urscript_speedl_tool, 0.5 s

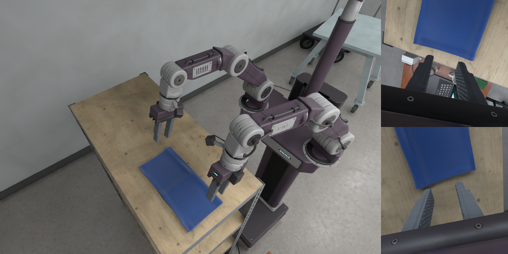R -117 706 556, -23 96 -17, -74 -28 -61, 38. L 72 706 327, -24 96 -18, 74 30 61, 38. Camera 2082, -1 76 65, 100 1 0

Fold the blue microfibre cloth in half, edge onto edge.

speedl(in_tool([-0.003, -0.054, -0.034, 0.10, 0.00, 0.00]), a=5) # right
rq_move(161) # right
speedl(in_tool([-0.009, 0.054, -0.033, -0.13, 0.00, 0.00]), a=5) # left
rq_move(160) # left
